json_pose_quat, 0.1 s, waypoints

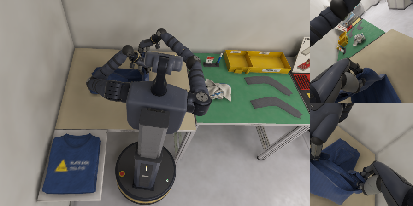R 586 145 198, 0 4 -100, -7 100 4, 0, tips 16 41 123, 22 57 125, 4 55 125, -12 51 122, -28 52 110. L 402 116 197, 0 0 -100, -24 97 0, 3, tips 16 -42 122, 21 -59 125, 4 -61 124, -13 -57 122, -28 -57 109. Base. Camera -618 11 1338, 57 0 -82, 12 -99 9
{"right": {"position": [0.586, 0.145, 0.198], "rotation": [0.002, -0.035, 0.999, 0.018], "gripper": 0.000, "thumb": [0.016, 0.041, 0.123], "index": [0.022, 0.057, 0.125], "middle": [0.004, 0.055, 0.125], "ring": [-0.012, 0.051, 0.122], "little": [-0.028, 0.052, 0.110]}, "left": {"position": [0.402, 0.116, 0.197], "rotation": [0.000, -0.123, 0.992, 0.000], "gripper": 0.003, "thumb": [0.016, -0.042, 0.122], "index": [0.021, -0.059, 0.125], "middle": [0.004, -0.061, 0.124], "ring": [-0.013, -0.057, 0.122], "little": [-0.028, -0.057, 0.109]}, "base": [0.000, 0.000, 0.000]}

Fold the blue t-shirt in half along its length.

{"right": {"position": [0.587, 0.140, 0.198], "rotation": [0.002, -0.040, 0.999, 0.021], "thumb": [0.017, 0.059, 0.115], "index": [0.020, 0.045, 0.121], "middle": [0.004, 0.050, 0.122], "ring": [-0.012, 0.052, 0.122], "little": [-0.028, 0.053, 0.110]}, "left": {"position": [0.403, 0.112, 0.197], "rotation": [0.001, -0.119, 0.993, -0.003], "gripper": 0.001, "thumb": [0.017, -0.055, 0.116], "index": [0.021, -0.049, 0.121], "middle": [0.004, -0.056, 0.123], "ring": [-0.013, -0.056, 0.122]}, "base": [0.000, 0.000, 0.018]}
